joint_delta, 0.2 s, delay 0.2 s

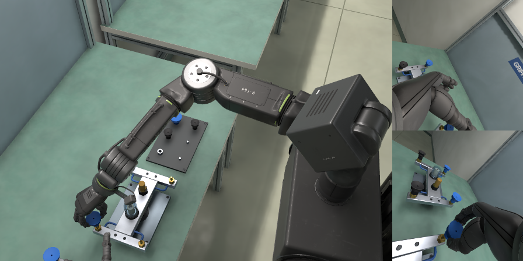R joints 92 19 -108 84 71 -38 36, 586 35 943, 2 3 -100, 74 67 4, 25, tips 13 19 104, 20 57 105, 5 57 105, -9 36 47, -18 35 43. L joints 20 55 -15 142 27 -62 149, 501 180 1135, 63 -77 -6, -69 -60 41, 81, tips 13 10 103, 18 -89 104, 3 -89 105, -11 -90 102, -24 -88 86. Torso joints 738. Base. Camera 219 430 1942, 14 -59 -79, -97 -24 1

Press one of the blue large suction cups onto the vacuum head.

R500497494506476497518485t500510498i499494499m500494498r500500500l500500500 B500500500
